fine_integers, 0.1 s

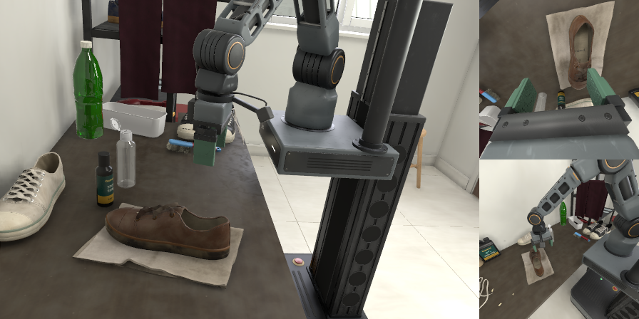R 367 341 199, 0 0 -100, 29 96 0, 88. Camera 427 1039 498, -16 -90 -41, -99 12 12
36724,34139,19926,4541,31058,30,8786

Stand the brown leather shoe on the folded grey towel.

done
